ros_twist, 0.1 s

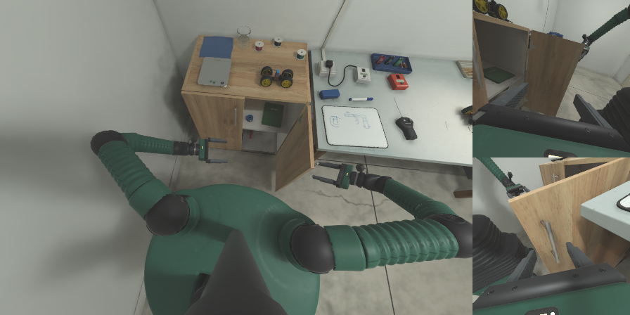R 405 -359 695, 25 80 -54, 96 -29 0, 72. L 420 142 682, 25 -93 -27, -96 -27 2, 110. Base. Camera 88 11 1493, 35 7 -93, 20 -98 0

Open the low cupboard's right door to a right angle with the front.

right_twist: {linear: {x: -0.121, y: -0.124, z: 0.102}, angular: {x: -0.02, y: 0.01, z: -0.03}}
right_gripper: {position: 0.090}
left_twist: {linear: {x: 0.000, y: 0.000, z: 0.000}, angular: {x: 0.00, y: 0.00, z: 0.00}}
left_gripper: {position: 0.110}
cmd_vel: {linear: {x: 0.000, y: 0.000}, angular: {z: 0.00}}
